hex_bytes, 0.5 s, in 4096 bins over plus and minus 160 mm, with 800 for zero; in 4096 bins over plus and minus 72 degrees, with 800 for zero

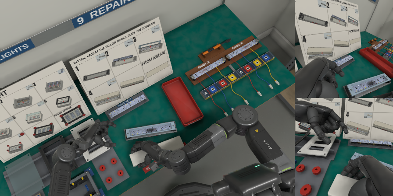R -42 1155 245, -55 80 -23, -41 -2 91, 46, tips 14 16 124, 21 77 125, 4 77 125, -13 76 122, -28 75 109. L -138 1088 326, 79 62 3, 4 0 -100, 43, tips 15 -7 124, 15 -87 125, 6 -44 74, -10 -40 66, -21 -39 59. Base. Camera 1191, 0 91 41, 100 0 0

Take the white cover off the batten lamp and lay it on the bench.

7D08018447FD80F7FC7F080962D8818029118347FA8918237FE8528097FB82D8018008008008008008008D0800800800800800800800800800800800800800800800800800800
